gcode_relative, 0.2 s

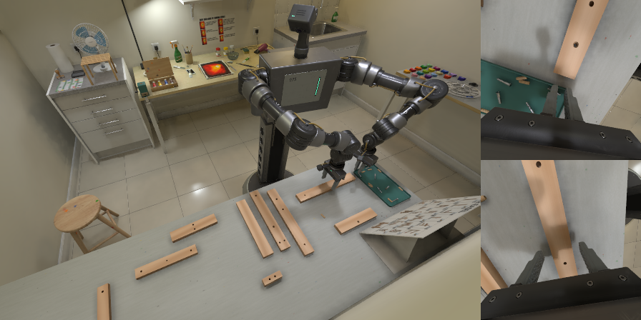R 446 78 56, 0 0 -100, -99 -16 0, 68. L 411 275 60, 6 -3 -100, -96 -28 -5, 14. Base. Camera 1021 -526 975, -67 15 -73, 24 97 -2

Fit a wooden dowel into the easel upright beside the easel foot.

T2 G91 G1 X-3.1 Y22.5 Z3.3 A9.6 B4.0 C-1.3 S14.0
